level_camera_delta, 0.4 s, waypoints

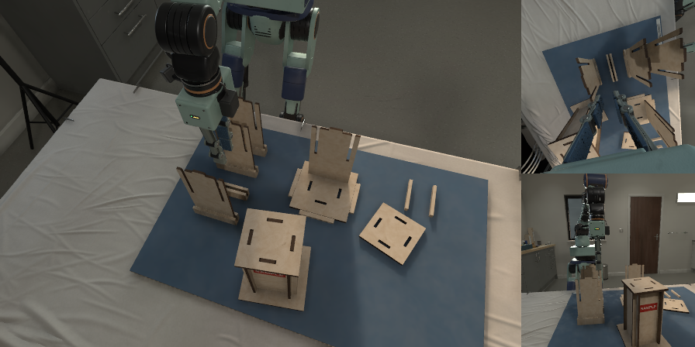R -122 569 419, 0 100 0, 33 0 94, 24. Base. Camera 838, -6 85 53, 100 8 0

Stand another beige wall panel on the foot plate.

R442515472500500500500 B500500500
